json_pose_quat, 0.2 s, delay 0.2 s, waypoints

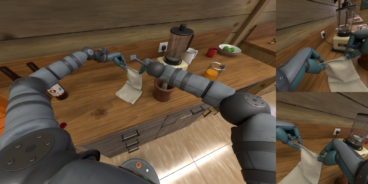R 555 219 139, 16 49 -85, 96 14 26, 0, tips 15 38 126, 17 53 126, 6 45 63, -10 43 56, -22 42 51. L 555 332 137, 22 -47 -85, -97 0 -25, 0, tips 15 -39 125, 19 -53 126, 6 -45 63, -10 -43 56, -22 -42 51. Camera 126 37 489, 59 28 -76, 43 -90 0
{"right": {"position": [0.555, 0.219, 0.139], "rotation": [0.096, -0.606, -0.748, -0.253], "gripper": 0.000, "thumb": [0.015, 0.038, 0.126], "index": [0.017, 0.053, 0.126], "middle": [0.006, 0.045, 0.063], "ring": [-0.010, 0.043, 0.056], "little": [-0.022, 0.042, 0.051]}, "left": {"position": [0.555, 0.332, 0.137], "rotation": [0.083, 0.658, -0.703, 0.258], "gripper": 0.000, "thumb": [0.015, -0.039, 0.125], "index": [0.019, -0.053, 0.126], "middle": [0.006, -0.045, 0.063], "ring": [-0.010, -0.043, 0.056], "little": [-0.022, -0.042, 0.051]}}

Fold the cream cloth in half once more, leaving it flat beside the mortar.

{"right": {"position": [0.555, 0.219, 0.169], "thumb": [0.017, 0.054, 0.120], "index": [0.019, 0.038, 0.121], "little": [-0.021, 0.042, 0.051]}, "left": {"position": [0.555, 0.332, 0.167], "thumb": [0.016, -0.054, 0.120], "index": [0.019, -0.038, 0.120], "ring": [-0.010, -0.043, 0.055], "little": [-0.021, -0.042, 0.051]}}
